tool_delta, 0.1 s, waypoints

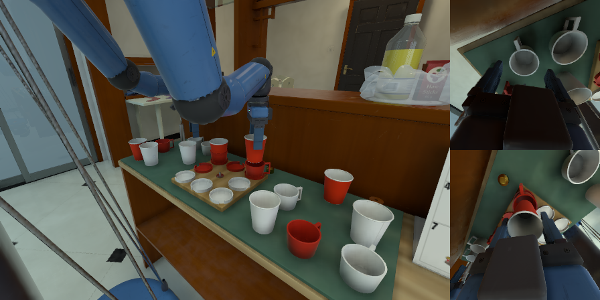R 100 237 641, 0 100 0, 5 0 -100, 64. L -156 295 951, 0 100 0, 30 0 -95, 90. Base. Camera 393, -1 38 92, 100 2 0

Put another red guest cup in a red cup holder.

R500500500500500500499 L499500507500500500500 B500501500
